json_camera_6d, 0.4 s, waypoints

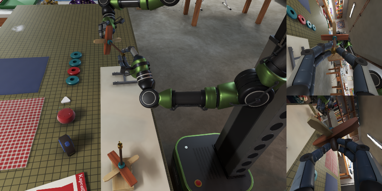R -180 -274 958, -5 73 -68, -28 -66 -70, 12, tips 0 -15 145, 12 15 145, -12 13 146. L -83 -171 850, -58 -56 59, 28 -82 -50, 11, tips 0 14 146, 12 -14 147, -12 -14 147. Base. Camera 712, 4 -72 -70
{"right": {"position": [-0.180, -0.274, 0.958], "rotation": [0.960, -0.155, -0.235, -0.277, -0.661, -0.698], "gripper": 0.012, "thumb": [0.000, -0.015, 0.145], "index": [0.012, 0.015, 0.145], "middle": [-0.012, 0.013, 0.146]}, "left": {"position": [-0.083, -0.171, 0.850], "rotation": [-0.765, 0.123, -0.632, 0.279, -0.821, -0.498], "gripper": 0.011, "thumb": [0.000, 0.014, 0.146], "index": [0.012, -0.014, 0.147], "middle": [-0.012, -0.014, 0.147]}, "base": [0.000, 0.000, 0.000]}

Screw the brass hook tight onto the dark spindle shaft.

{"right": {"position": [-0.180, -0.274, 0.958], "rotation": [0.959, -0.156, -0.235, -0.278, -0.661, -0.697], "gripper": 0.000, "thumb": [0.000, -0.001, 0.139], "index": [0.012, 0.002, 0.140], "middle": [-0.012, 0.002, 0.141]}, "left": {"position": [-0.082, -0.171, 0.850], "rotation": [-0.704, -0.013, -0.710, 0.402, -0.831, -0.384], "gripper": 0.005, "thumb": [0.000, 0.013, 0.146], "index": [0.012, -0.006, 0.147], "middle": [-0.012, -0.012, 0.147]}, "base": [0.000, 0.000, 0.000]}
